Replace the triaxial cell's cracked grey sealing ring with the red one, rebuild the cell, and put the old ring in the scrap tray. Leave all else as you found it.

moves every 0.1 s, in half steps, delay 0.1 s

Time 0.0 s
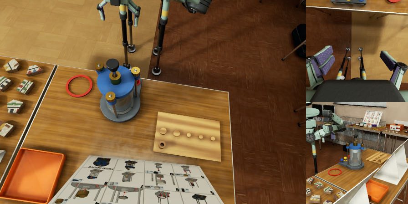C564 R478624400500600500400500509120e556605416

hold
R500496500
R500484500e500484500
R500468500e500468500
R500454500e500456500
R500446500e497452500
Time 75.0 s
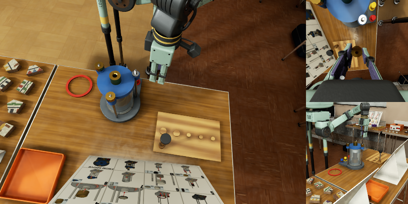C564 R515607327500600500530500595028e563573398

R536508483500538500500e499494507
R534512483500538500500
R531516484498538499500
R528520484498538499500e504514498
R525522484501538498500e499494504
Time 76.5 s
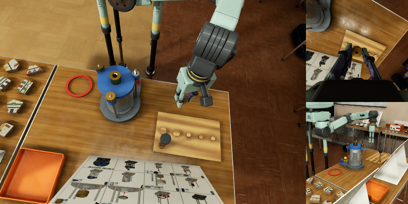C564 R537625314500600500598500521028e566581398

R523532487498540499500
R519532489500538500500
R517532491500538500500
R516536492500538500500
R513538493498538499500
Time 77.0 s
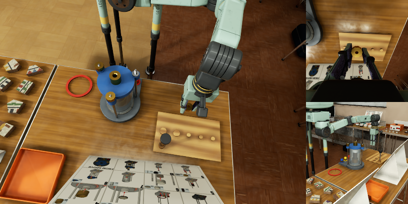C564 R543633311500600500599500486028e567588397

R509538495498538499500
R508538496500538500500
R507538498500538500500
R501538498500538500500
R498538499501538498500
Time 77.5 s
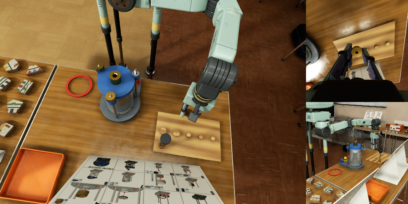C564 R545642310500600500590500456028e568595397

R497542500500538500500
R498540499500538500500
R500540500500538500500
R500538500500538500500
R503538500498538499500
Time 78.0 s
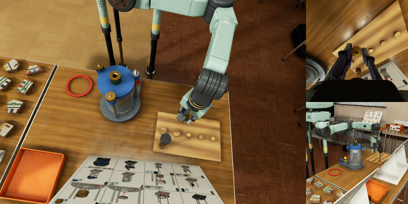C564 R545654310500600500567500426028e569601396

R501534498500538500500
R501530498500538500500
R500524500500536500500
R502522501500522500500
R500520500500508500500
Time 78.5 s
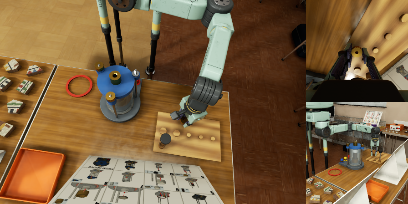C564 R545663309500600500538500407028e569605397

R500514500
R500504500
hold
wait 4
R500498500500500500518
hold
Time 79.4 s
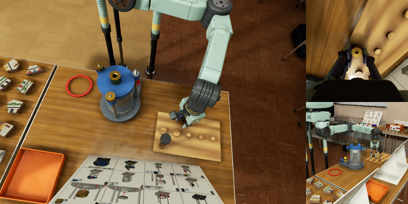C564 R545665309500600500535500406028e569606397

hold
hold
hold
hold
hold
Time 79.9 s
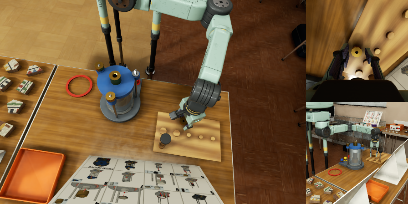C564 R545665309500600500535500406046e569606397

hold
R499488502500516500500
R500476503500532500500
R502462501500540500500
R500452500500540500500
R498444499500540500500
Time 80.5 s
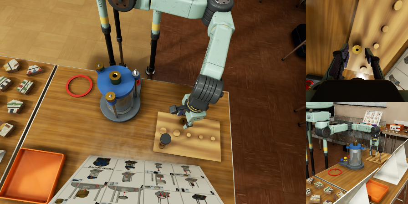C564 R546659310500600500514500401046e569604397

R499442502500540500500
R499444502500540500500
R502442501500540500500
R500440500500540500500
R500442500500538500500e495464496
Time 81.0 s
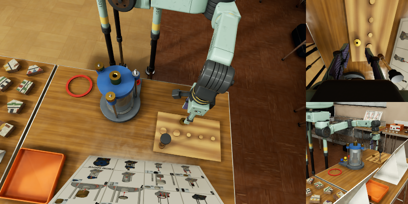C564 R545644310500600499477499403046e569596397

R496444499500538500500e492452497
R492448501501538498500
R482452501501540498500e491462495
R474456500502540501500e487452497
R466460501502540501500
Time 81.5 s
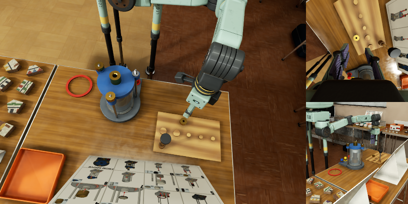C564 R543630310501600500444500417046e567586396

R460462502500540500500
R453464501500540500500
R453466501500538500500
R452464500500538500500
R453464501500538500500
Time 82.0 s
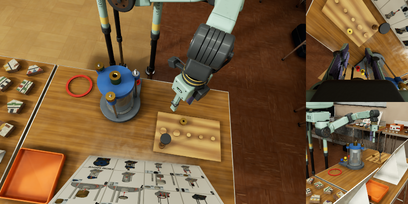C564 R532620311501600500419500442046e564580393

R450464501502540501500
R452466503502540501500
R453468501500540500500
R453468501500538500500
R449472503500540500500e486484476
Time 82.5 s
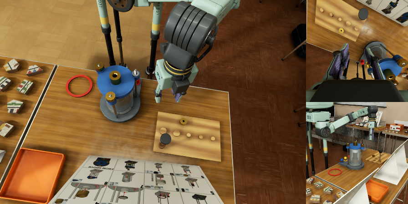C564 R519611311501600500403500475046e561577387

R451476504500540500500
R448482505500538500500
R446486503502538501500
R445492502502540501500
R443498501500540500500
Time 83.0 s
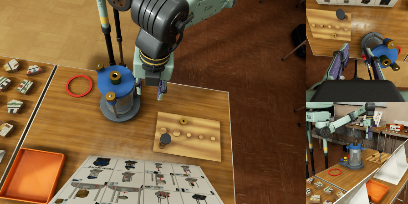C564 R505606312500600500400500510046e558574381

R443500501500538500500
R440500501500540500500
R442502500500540500500
R442504500500540500500
R440504501500540500500
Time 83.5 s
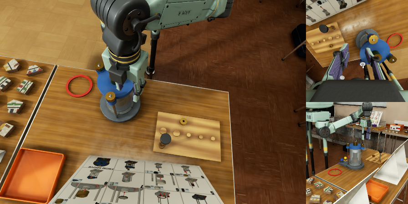C564 R492606312501600500409501541046e553575371

R445504502500538500500
R453508501502538501500
R466512501502536501500e486510479
R480520499500524500500
R490526500
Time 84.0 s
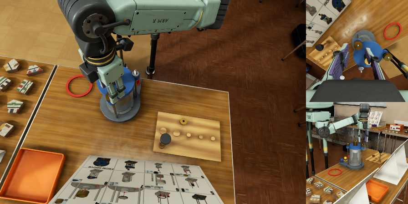C564 R478608312501600500431500572046e547578363

R497528500
R500526500
R500516500
hold
hold
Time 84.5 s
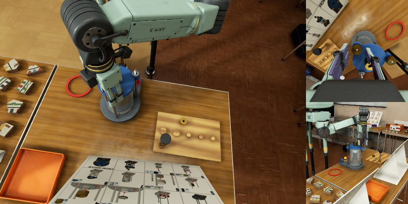C564 R477614312501600500432501573046e547581362

hold
R500506500500502500496
R500512500500504500494
R500516500500504500500
R500516500500504500500
R500510500
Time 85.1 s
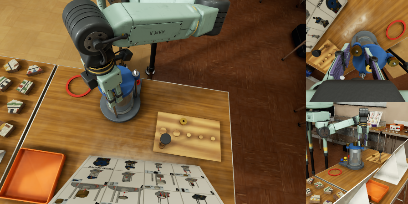C564 R477616312501600500434501575040e548582362

hold
hold
R500500500500500500480
hold
hold
hold
